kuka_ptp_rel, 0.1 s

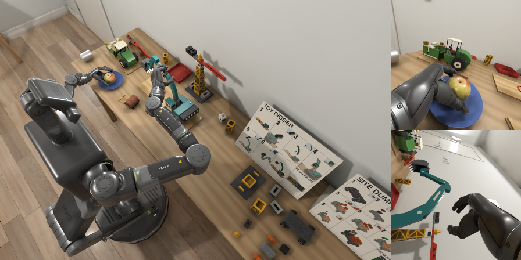R joints 87 23 -88 113 -7 -48 30, 539 99 321, 95 15 -28, -1 90 43, 41, tips 15 19 125, 24 75 126, 7 75 125, -10 40 66, -22 39 60. L joints -9 23 53 90 84 -56 -7, 375 556 39, 63 -52 -57, -73 -65 -22, 94, tips 15 8 124, 24 -101 126, 6 -101 125, -10 -41 66, -22 -39 59. Torso joints 256. Base. Camera 115 -568 1138, 33 37 -87, 75 -67 0

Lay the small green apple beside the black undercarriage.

R: GRIP(40.8)
L: GRIP(73.3)
L: SET_thumb({thumb_x 0.0, thumb_y -2.1, thumb_z 0.0})
L: SET_index({index_x -0.1, index_y 3.4, index_z -0.3})
L: SET_middle({middle_x 0.0, middle_y 4.3, middle_z 0.1})
